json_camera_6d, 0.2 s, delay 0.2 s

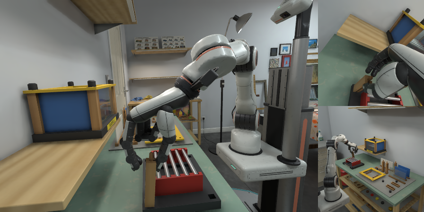R -30 137 389, -7 99 9, -98 -9 19, 28, tips 21 42 176, 33 91 178, 9 92 178, -14 57 94, -30 55 85. Base. Camera 342, -5 -98 -18
{"arm": {"position": [-0.030, 0.137, 0.389], "rotation": [-0.193, 0.077, -0.978, -0.979, -0.086, 0.186], "gripper": 0.028, "thumb": [0.021, 0.042, 0.176], "index": [0.033, 0.091, 0.178], "middle": [0.009, 0.092, 0.178], "ring": [-0.014, 0.057, 0.094], "little": [-0.030, 0.055, 0.085]}, "base": [0.000, 0.000, 0.000]}

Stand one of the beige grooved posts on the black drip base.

{"arm": {"position": [-0.027, 0.140, 0.389], "rotation": [-0.186, 0.062, -0.981, -0.973, -0.147, 0.176], "gripper": 0.040, "thumb": [0.021, 0.032, 0.178], "index": [0.033, 0.092, 0.178], "middle": [0.009, 0.092, 0.178], "ring": [-0.014, 0.058, 0.093], "little": [-0.030, 0.056, 0.085]}, "base": [0.000, 0.000, 0.000]}
